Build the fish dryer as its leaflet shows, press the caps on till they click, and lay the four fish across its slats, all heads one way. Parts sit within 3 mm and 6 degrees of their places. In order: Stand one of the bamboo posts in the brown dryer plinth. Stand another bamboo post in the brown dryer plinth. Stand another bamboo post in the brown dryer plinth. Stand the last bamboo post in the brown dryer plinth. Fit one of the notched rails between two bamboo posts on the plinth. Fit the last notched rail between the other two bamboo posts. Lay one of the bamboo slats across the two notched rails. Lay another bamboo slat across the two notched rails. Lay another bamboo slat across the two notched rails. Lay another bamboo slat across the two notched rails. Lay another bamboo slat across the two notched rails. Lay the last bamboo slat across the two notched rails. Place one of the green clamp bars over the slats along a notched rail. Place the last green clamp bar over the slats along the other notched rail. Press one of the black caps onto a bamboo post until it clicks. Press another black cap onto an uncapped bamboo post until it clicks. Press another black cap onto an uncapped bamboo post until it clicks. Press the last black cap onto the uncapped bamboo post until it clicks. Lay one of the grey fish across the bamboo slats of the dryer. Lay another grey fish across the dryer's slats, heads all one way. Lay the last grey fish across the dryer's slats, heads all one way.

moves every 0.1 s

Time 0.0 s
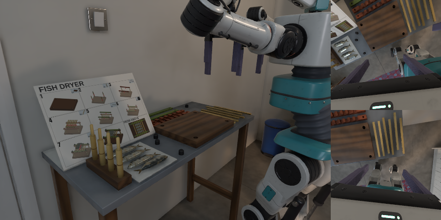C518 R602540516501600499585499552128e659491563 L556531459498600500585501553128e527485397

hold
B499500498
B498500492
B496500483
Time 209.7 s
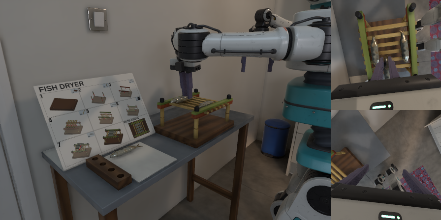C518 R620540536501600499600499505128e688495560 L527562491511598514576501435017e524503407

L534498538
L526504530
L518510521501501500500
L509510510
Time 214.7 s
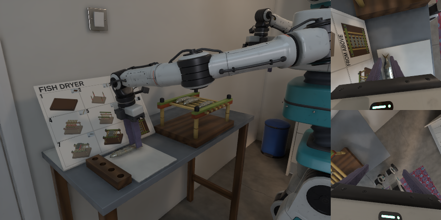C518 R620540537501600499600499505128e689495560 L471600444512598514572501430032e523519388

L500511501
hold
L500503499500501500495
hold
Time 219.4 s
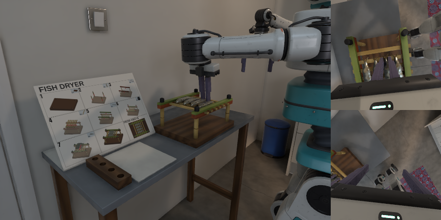C518 R620540536501600499600499505128e689495560 L548569498512598515574501433017e527507415

L500500500500500500500
hold
hold
hold
hold
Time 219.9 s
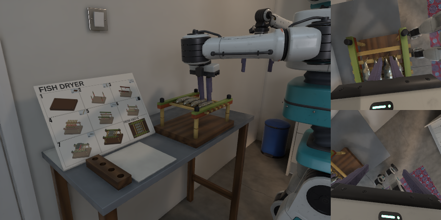C518 R620540536501600499600499505128e689495560 L548569498512598515574501433028e526507415

L500489501
L500476501
L501465499
L503459497500500500540
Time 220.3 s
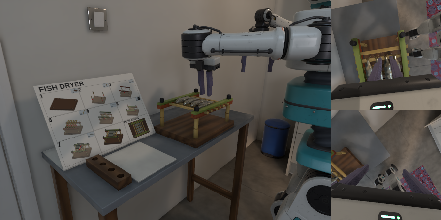C518 R620540536501600499600499505128e689495560 L548559498512598516574502433028e527503416

L508457493500500500540e500475497
L512459490500500500540e500477496
L511466490500500500540e501484499
L509475492e501488499
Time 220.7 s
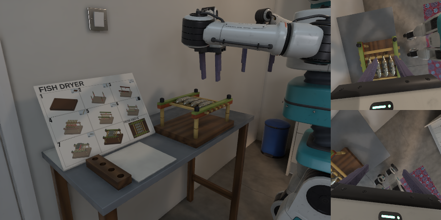C518 R620539536501600499600499505128e689494560 L552542495512598516574502433068e527494415

L505487495
hold
hold
hold
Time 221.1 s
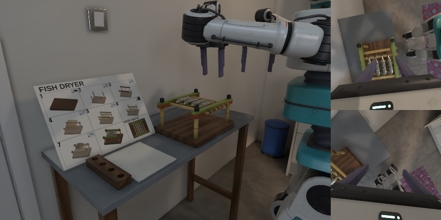C518 R620540536501600499600499505128e689495560 L553538494512598516574502433069e527492414

hold
hold
hold
hold
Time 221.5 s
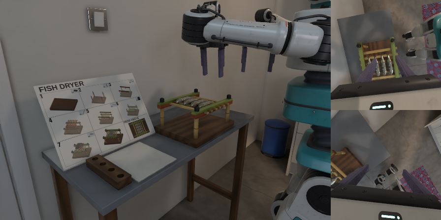C518 R620540536501600499600499505128e689495560 L553539494512598516574502433069e527492414

hold
hold
hold
hold
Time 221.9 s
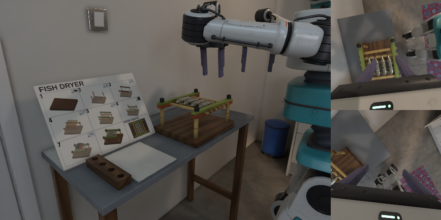C518 R620540536501600499600499505128e689495560 L553539494512598516574502433069e527492414

done
